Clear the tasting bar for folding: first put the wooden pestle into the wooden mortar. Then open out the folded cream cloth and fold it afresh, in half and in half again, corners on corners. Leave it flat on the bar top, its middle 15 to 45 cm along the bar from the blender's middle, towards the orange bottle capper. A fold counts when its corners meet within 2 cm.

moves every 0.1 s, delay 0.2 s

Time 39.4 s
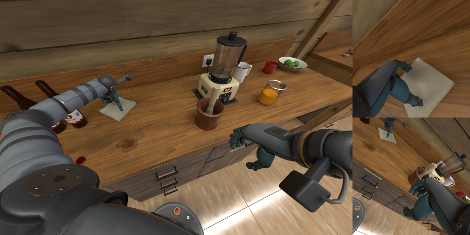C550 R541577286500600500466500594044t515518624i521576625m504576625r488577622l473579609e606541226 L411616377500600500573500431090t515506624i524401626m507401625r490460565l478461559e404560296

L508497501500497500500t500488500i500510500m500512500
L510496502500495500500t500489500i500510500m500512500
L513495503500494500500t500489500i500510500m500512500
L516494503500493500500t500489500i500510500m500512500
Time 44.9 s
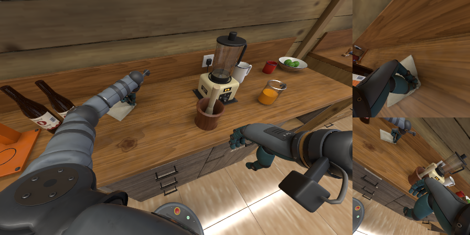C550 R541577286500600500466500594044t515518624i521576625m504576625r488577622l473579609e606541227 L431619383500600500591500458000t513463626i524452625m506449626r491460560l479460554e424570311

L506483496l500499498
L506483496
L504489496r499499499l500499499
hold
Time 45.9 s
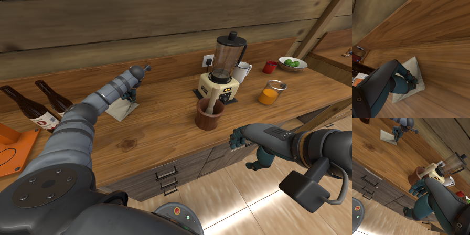C550 R541577286500600500466500594044t515518624i521576625m504576625r488577622l473579609e606541226 L434612381500600500591500458000t513463626i524452625m506449626r490458556l478458551e424569311

L530499486
L536498484e513504505
L538498483e515503506
L539498483
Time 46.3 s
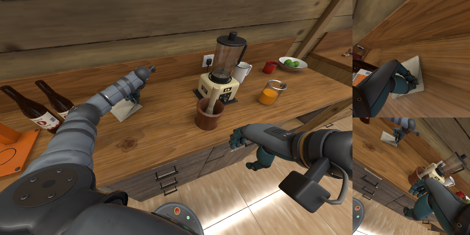C550 R541577286500600500466500594044t515518624i521576625m504576625r488577622l473579609e606541226 L443612377500600500591500458000t513463626i524452625m506449626r490457556l478458551e427570312

L538499483500500499500
L538499483501500498500e518500507
L537500482501500496500e513492507
L537500482502500495500e512490507
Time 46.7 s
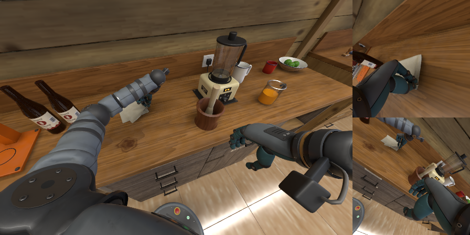C550 R541577286500600500466500594044t515518624i521576625m504576625r488577622l473579609e605541226 L462612370501600501591499458000t513463626i524452625m506449626r490457556l478458551e434572315

L537500483502500494500e514492507
L537500483502500493500e516496506
L537500483502499493500e517498505
L536501483502499494500e519498505
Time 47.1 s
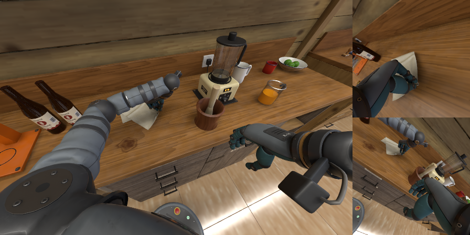C550 R541577286500600500466500594044t515518624i521576625m504576625r488577622l473579609e605541226 L479612363509599504590493458000t513463626i524452625m506449626r490457556l478458551e439569317

L536505483502500494500e519498504
L535509484502500493500e517498503
L529510486501500494500e516497503
L522510489501500496500
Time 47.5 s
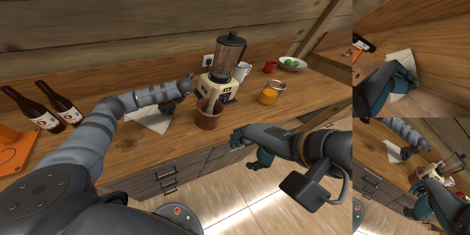C550 R541577286500600500466500594044t515518624i521576625m504576625r488577622l473579609e605541226 L494614357517598507590487458000t513463626i524452625m506449625r490457556l478458551e447568319

L512507494
L503502498500500499500
L499500499
hold
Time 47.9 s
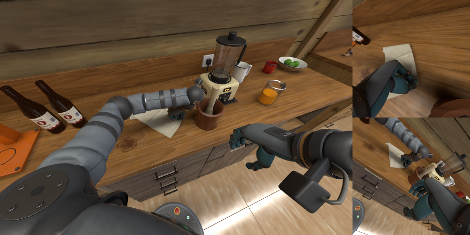C550 R541577286500600500466500594044t515518624i521576625m504576625r488577622l473579609e605541226 L502617353522597509589483458000t513463626i524452625m506449625r490457556l478458551e450568319

hold
hold
L498500499
hold
hold
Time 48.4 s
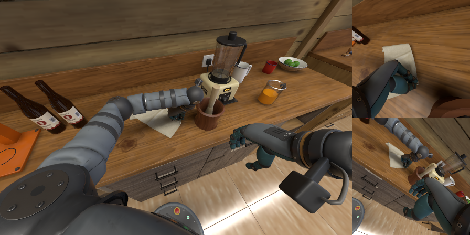C550 R541577286500600500466500594044t515518624i521576625m504576625r488577622l473579609e605541226 L502617353522597508589483458000t513463626i524452625m506449625r490457556l478458551e450568319

hold
Lt503486496i499504499m500503498
Lt502498498i501491502m501493500r500502502l500500502
Lt502513499i502477503m501482500r500502506l501503504
Lt502520499i501475501m500479500l501502507
Li499480499m500484500
Li498489498m500491500r500500502l500500504
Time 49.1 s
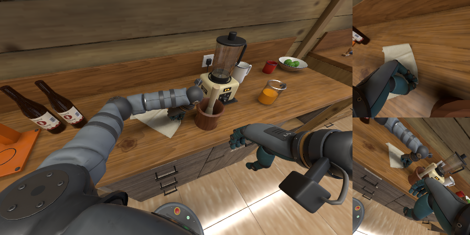C550 R541577286500600500466500594044t515518624i521576625m504576625r488577622l473579609e605541226 L501617353522597508589483458013t515467625i525439628m507438625r490460560l479460554e450568319

Li499496499m500496500r500500502
Lr500500502
Lr500500502
Lr500500502
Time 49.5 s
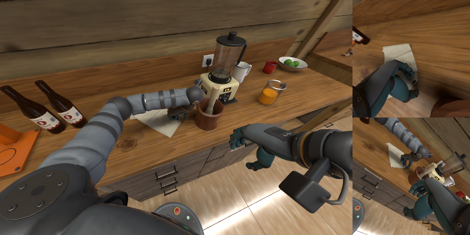C550 R541577286500600500466500594044t515518624i521576625m504576625r488577622l473579609e605541226 L501617353522597508589483458042t515482624i524425626m507425625r490460564l478461559e450568319

Lr500500502
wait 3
L499495498
L500486496
L496482489499502502500e498484504
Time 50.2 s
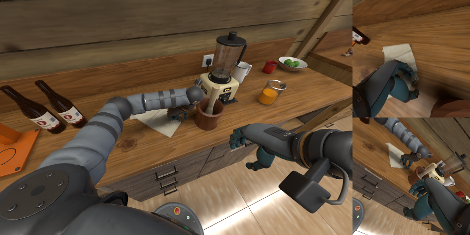C550 R541577286500600500466500594044t515518624i521576625m504576625r488577622l473579609e605541226 L501617353522597508589483458042t515482624i524425626m507425625r490460566l479461559e450568319

L487488475498505507500e492479504
L479495464497506511500e491479503
L477501461497507512500e492480502
L479506464497506511500e497482502
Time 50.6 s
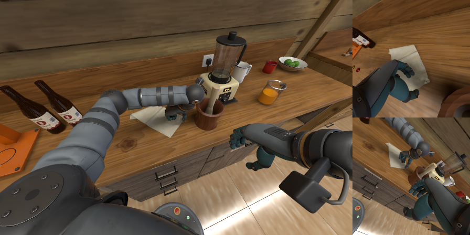C550 R541577286500600500466500594044t515518624i521576625m504576625r488577622l473579609e605540226 L496612343514599505588490453042t515482624i524425626m507425625r490460566l479461559e447561321

L484510471497505509500e501490501
L490509481497504506500e502495501
L495505491498502503500
hold
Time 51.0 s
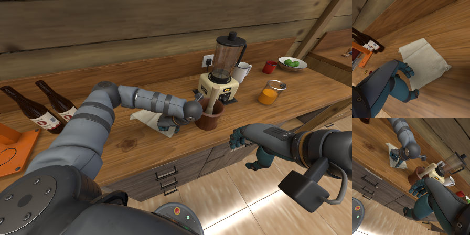C550 R541577286500600500466500594044t515518624i521576625m504576625r488577622l473579609e605541227 L489615331501600501584500446042t515482624i524425626m507425625r490460566l479461559e446555321

hold
hold
L499505498
L499510498e503501500
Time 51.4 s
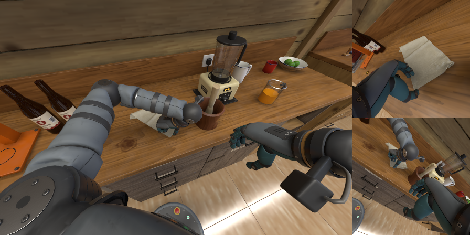C550 R541576286500600500466500594044t515518624i521576625m504576625r488577622l473579609e605540227 L488615331500600500584500446042t515482624i524425626m507425625r490460566l479461559e446555321

L499510499e505499500
L499508499e503499500
L499505499e502500500
Le501498501
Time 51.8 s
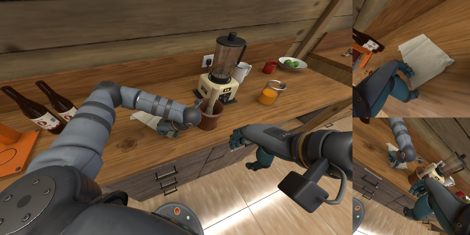C550 R541578286500600500466500594044t515518624i521576625m504576625r488577622l473579609e605541227 L488620330500600500584500446042t515482624i524425626m507425625r490460566l479461559e446556321

hold
hold
Lt500497500i500503500m500502501
Lt500495500i500505500m500504500
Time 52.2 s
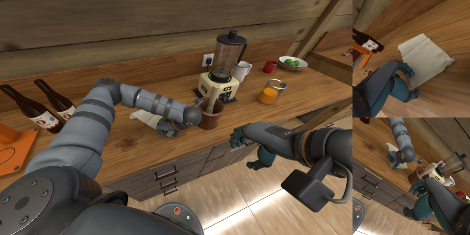C550 R541576286500600500466500594044t515518624i521576625m504576625r488577622l473579609e605540227 L488619331500600500584500446042t515482624i524425626m507425625r490460566l479461559e447554322

Lt500495500i500505500m500505500
Lt500495500i500506500m500505500
Lt500496500i500506500m500504500
Lt500496500i500506500m500504500
